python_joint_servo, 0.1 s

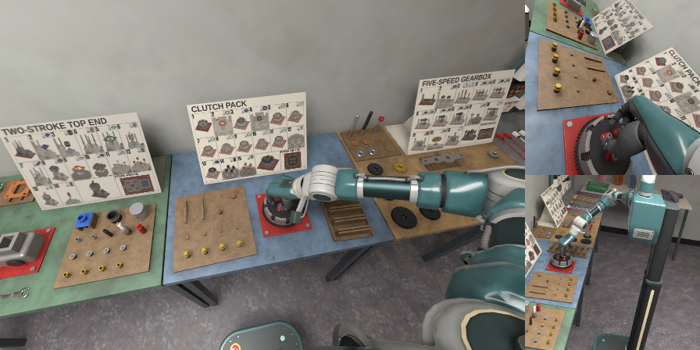R joints 61 61 -95 112 48 -31 20, 462 -133 902, 4 -1 -100, 68 73 3, 13, tips 15 27 125, 15 66 126, 7 44 69, -10 41 61, -22 40 55. Torso joints 815. Base. Head -11 53. Camera 125 -20 1528, 59 -11 -80, -19 -98 0
arm.servo_j([1.059, 1.063, -1.662, 1.962, 0.831, -0.544, 0.357])
arm.gripper.move(0.013)
arm.move_thumb(0.015, 0.027, 0.125)
arm.move_index(0.015, 0.066, 0.126)
arm.move_middle(0.007, 0.044, 0.069)
arm.move_ring(-0.010, 0.041, 0.061)
arm.move_little(-0.022, 0.040, 0.055)
torso.move(0.815)
base.move(0.000, 0.000, 0.000)
head.move(-0.192, 0.924)

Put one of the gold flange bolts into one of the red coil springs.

arm.servo_j([1.156, 1.010, -1.754, 1.984, 0.992, -0.536, 0.150])
arm.gripper.move(0.014)
arm.move_thumb(0.015, 0.027, 0.124)
arm.move_index(0.015, 0.067, 0.125)
arm.move_middle(0.007, 0.043, 0.072)
arm.move_ring(-0.010, 0.041, 0.063)
arm.move_little(-0.022, 0.040, 0.057)
